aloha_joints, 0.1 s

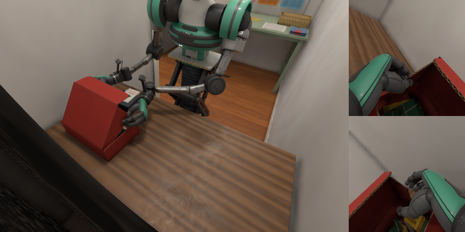R joints -10 15 -5 109 -59 -30 151, 536 -289 163, 94 29 -18, 31 -94 13, 61, tips 15 10 124, 21 85 125, 4 86 125, -12 81 121, -28 83 110. L joints 28 3 -58 79 -58 -72 169, 575 -26 144, 91 -35 -21, -36 -93 -1, 0, tips 15 -40 124, 21 -53 125, 3 -53 124, -11 -48 120, -27 -50 109. Torso joints 331. Base. Camera 912 417 694, -62 -36 -70, -53 85 4
[0.483, 0.047, -1.018, 1.373, -1.010, -1.265, 2.954, 0.00, 0.015, -0.040, 0.124, 0.021, -0.053, 0.125, 0.003, -0.053, 0.124, -0.011, -0.048, 0.120, -0.027, -0.050, 0.109, -0.167, 0.265, -0.082, 1.902, -1.036, -0.530, 2.632, 0.63, 0.015, 0.010, 0.124, 0.021, 0.085, 0.125, 0.004, 0.086, 0.125, -0.012, 0.081, 0.121, -0.028, 0.083, 0.110, 0.331, 0.000, 0.000, 0.000]

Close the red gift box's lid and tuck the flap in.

[0.483, 0.049, -1.019, 1.373, -1.008, -1.260, 2.956, 0.00, 0.018, -0.068, 0.111, 0.019, -0.037, 0.118, 0.004, -0.044, 0.120, -0.011, -0.048, 0.120, -0.027, -0.051, 0.109, -0.242, 0.353, -0.102, 1.993, -1.038, -0.520, 2.559, 0.63, 0.015, 0.009, 0.124, 0.021, 0.085, 0.125, 0.004, 0.085, 0.125, -0.012, 0.085, 0.121, -0.027, 0.087, 0.109, 0.331, 0.000, 0.000, 0.000]
